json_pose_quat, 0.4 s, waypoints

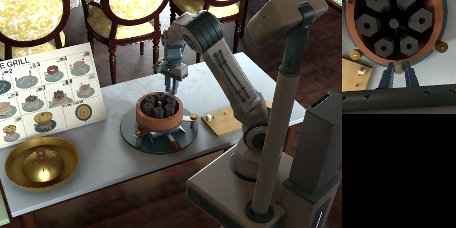R 489 -32 134, 0 0 -100, 98 20 0, 20. Base. Camera -562 1066 1259, 53 -56 -63, -71 -71 3
{"arm": {"position": [0.489, -0.032, 0.134], "rotation": [0.001, -0.634, -0.773, 0.001], "gripper": 0.020}, "base": [0.000, 0.000, 0.000]}

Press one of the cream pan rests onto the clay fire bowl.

{"arm": {"position": [0.489, -0.032, 0.128], "gripper": 0.000}, "base": [0.000, 0.000, -0.001]}
